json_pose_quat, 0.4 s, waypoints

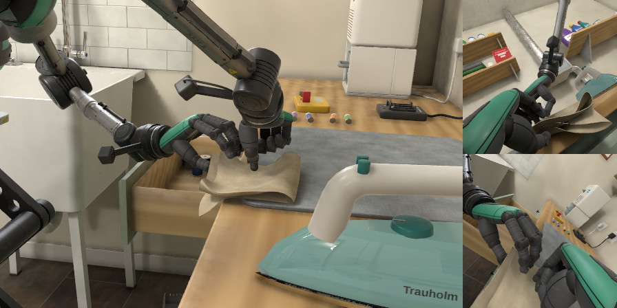R 537 84 195, 1 22 -97, 3 97 22, 0, tips 21 44 80, 17 48 125, 6 44 74, -10 40 67, -22 39 60. L 486 82 198, 83 -38 -42, -38 17 -91, 23, tips 15 -28 124, 21 -66 125, 4 -66 125, -13 -66 121, -28 -68 109. Camera 607 -720 471, -13 94 -31, 99 15 3
{"right": {"position": [0.537, 0.084, 0.195], "rotation": [0.004, 0.018, 0.994, 0.112], "gripper": 0.000, "thumb": [0.021, 0.044, 0.080], "index": [0.017, 0.048, 0.125], "middle": [0.006, 0.044, 0.074], "ring": [-0.010, 0.040, 0.067], "little": [-0.022, 0.039, 0.060]}, "left": {"position": [0.486, 0.082, 0.198], "rotation": [0.290, -0.456, 0.707, -0.455], "gripper": 0.023, "thumb": [0.015, -0.028, 0.124], "index": [0.021, -0.066, 0.125], "middle": [0.004, -0.066, 0.125], "ring": [-0.013, -0.066, 0.121], "little": [-0.028, -0.068, 0.109]}}

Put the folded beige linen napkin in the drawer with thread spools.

{"right": {"position": [0.537, 0.084, 0.194], "index": [0.016, 0.053, 0.126]}, "left": {"position": [0.492, 0.092, 0.197], "thumb": [0.015, -0.027, 0.125], "index": [0.021, -0.066, 0.126], "middle": [0.004, -0.066, 0.126], "little": [-0.028, -0.068, 0.110]}}
